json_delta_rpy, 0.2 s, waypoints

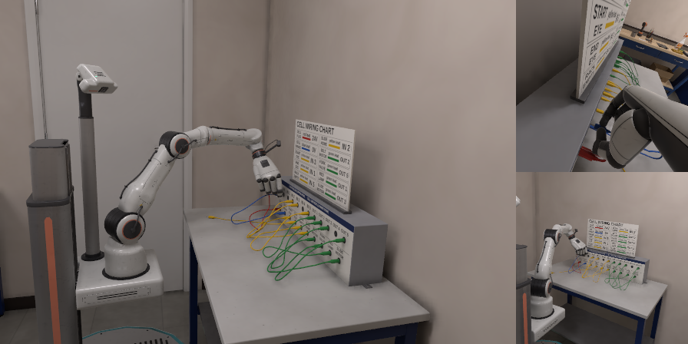R 726 104 129, 31 4 -95, -13 -99 -9, 0, tips 25 53 154, 26 78 156, 9 65 88, -14 61 79, -32 60 72. Base. Camera 16 -1390 573, 37 91 -20, 93 -37 4

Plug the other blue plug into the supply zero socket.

{"arm": {"position": {"x": 1.2, "y": -0.4, "z": 0.1}, "rotation": {"roll": 0.0, "pitch": -0.1, "yaw": -0.1}, "thumb": {"thumb_x": 4.0, "thumb_y": 13.0, "thumb_z": -6.0}, "index": {"index_x": 2.0, "index_y": -11.0, "index_z": -6.0}, "middle": {"middle_x": 0.0, "middle_y": -1.0, "middle_z": 1.0}, "ring": {"ring_x": -0.3, "ring_y": 0.3, "ring_z": 0.3}, "little": {"little_x": 0.7, "little_y": 0.0, "little_z": 0.4}}}
